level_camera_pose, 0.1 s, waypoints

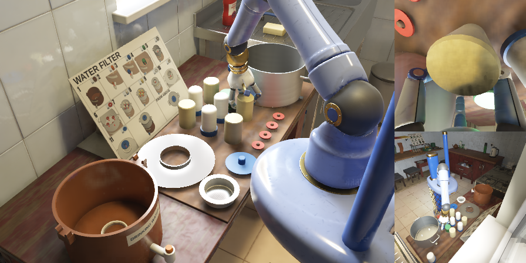R 158 763 1142, 18 97 16, -92 11 37, 45, tips 0 -31 147, 27 15 147, -26 15 147. Base. Camera 805, -1 62 79, 100 1 0
R540691535518597516408511537045t500500500i500500500m500500500 B500500500

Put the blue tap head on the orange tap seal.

R540692535518597516408511537045
